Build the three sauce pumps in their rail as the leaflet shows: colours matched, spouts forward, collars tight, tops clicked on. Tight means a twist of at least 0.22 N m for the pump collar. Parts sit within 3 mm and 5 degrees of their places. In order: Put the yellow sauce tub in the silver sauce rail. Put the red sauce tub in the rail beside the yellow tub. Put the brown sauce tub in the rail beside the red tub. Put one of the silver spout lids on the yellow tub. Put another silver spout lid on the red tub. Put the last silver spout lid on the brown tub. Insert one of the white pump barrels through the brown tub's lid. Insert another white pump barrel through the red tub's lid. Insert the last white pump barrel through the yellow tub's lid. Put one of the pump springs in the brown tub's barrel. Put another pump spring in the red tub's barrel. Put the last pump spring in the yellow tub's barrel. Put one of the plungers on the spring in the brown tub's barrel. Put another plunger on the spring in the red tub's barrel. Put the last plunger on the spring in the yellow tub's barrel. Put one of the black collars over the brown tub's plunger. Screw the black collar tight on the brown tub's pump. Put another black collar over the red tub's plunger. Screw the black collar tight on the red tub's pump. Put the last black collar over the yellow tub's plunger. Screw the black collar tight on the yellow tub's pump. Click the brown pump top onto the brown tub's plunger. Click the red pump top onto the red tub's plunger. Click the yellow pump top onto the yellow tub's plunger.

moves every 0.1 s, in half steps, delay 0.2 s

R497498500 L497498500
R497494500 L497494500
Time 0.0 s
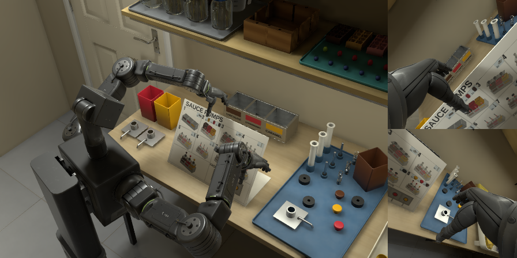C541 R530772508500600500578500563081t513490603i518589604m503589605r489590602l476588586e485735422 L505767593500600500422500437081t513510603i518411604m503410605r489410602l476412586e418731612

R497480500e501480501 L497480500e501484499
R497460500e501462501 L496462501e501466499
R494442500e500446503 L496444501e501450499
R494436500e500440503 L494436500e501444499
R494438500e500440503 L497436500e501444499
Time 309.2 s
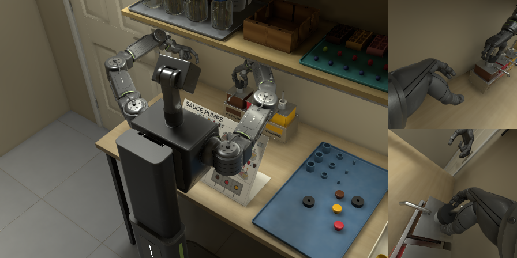C541 R535792670500600500440500580053t513506604i520572605m505572605r492534555l482533550e548754578 L479781700539576448420500440049t513492604i520430606m505430606r492466555l482467550e400751648

R501498495t500502500i500498500m500498500
R503498494t500506500i500495500m500495500
Ri500495500
R501498495500506500500t500505500i500495500m500495500
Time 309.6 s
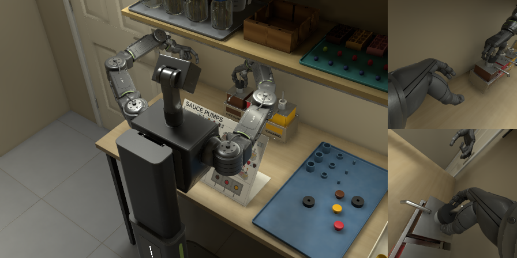C541 R535792670500600500439500579052t513507604i520571605m505571605r492534555l482533550e548754579 L479781700539576448420500440049t513492604i520430606m505430606r492466555l482467550e400751648

R501498495500536500500t500504500i500495500m500495500
R500498496500572500500t500504500i499500500m500495500
R499498494503598501500t500499500m500495500e546462468
R499498494503608501500t501503500i499498500m500499500e522446478
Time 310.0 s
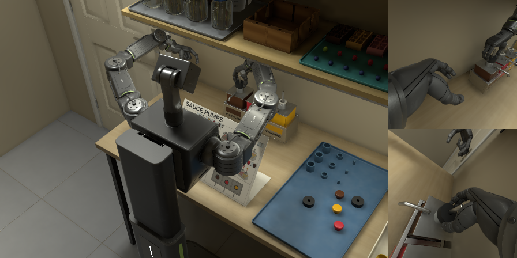C541 R535792670501600500448501585041t512512604i521566605m505565605r492534555l482533550e549754578 L479781700539576448420500440049t513492604i520430606m505430606r492466555l482467550e400751648

R498500492504610502500t502510499i500494500m500497499r500500498l501500498
R497498495502612503500t503516497i500492499m500495498
R498498497501612502500t503516497r500500497e452474526
R497498499502608499500t503516498i499491499m500493499l501500498e442504536
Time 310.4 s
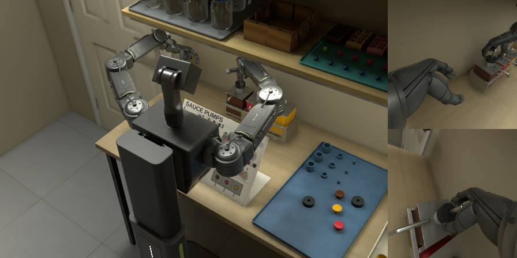C541 R535792669501600500506500600040t511512604i520566605m505564605r492534554l482533549e555746573 L479781700539577449420500440049t513492604i520430606m505430606r492466555l482467550e400751648

R499498498502578499500t504516498r500500498e454518532
Rr500500498l501500498
Rr500500498l500500498
hold
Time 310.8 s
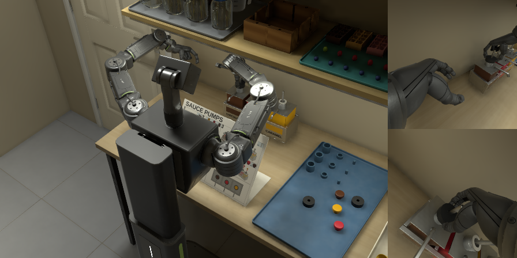C541 R535792669500600500558499582039t511513604i520565605m505563605r492534552l483533547e548744577 L479781700539576448420500440049t513492604i520430606m505430606r492466555l482467550e400751648

R499498498500502500500r500500498l500500498
hold
hold
Rt502508499i499496499m500497499
